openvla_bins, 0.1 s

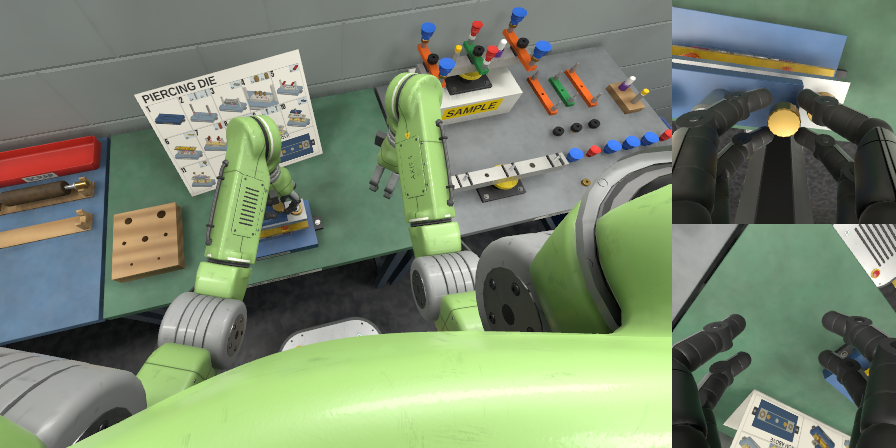R 130 -112 760, 0 38 92, -51 79 -33, 60, tips 18 -38 146, 18 38 147, -18 38 147, -18 -38 147. L -140 -43 765, 0 39 92, 94 -32 14, 18, tips 18 17 146, 18 -17 146, -18 -17 146, -18 17 146. Base. Head -13 67. Camera 847, 0 -39 -92

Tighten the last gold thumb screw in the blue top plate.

128 128 128 128 128 128 123 128 128 128 128 128 128 128 128 128 128 128 128 128 128 128 128 112 89 37 128 128 128 128 128 128 128 128 128 128 128 128 128 128 128 128 128
